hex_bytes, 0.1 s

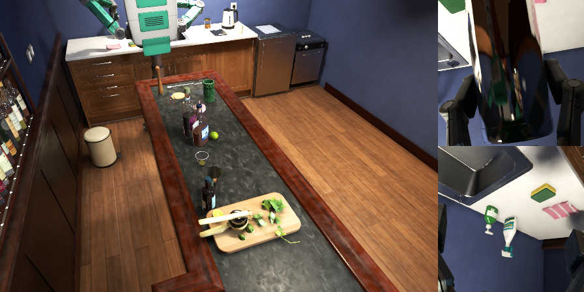R -640 851 3244, -49 80 35, -58 0 -81, 116. L -1082 838 3150, -26 77 58, -91 0 -41, 71. Base. Camera 2069, 0 62 78, 100 1 0

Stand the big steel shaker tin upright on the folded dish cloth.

7FE80480480080080000C7F286591380080080090A800800800
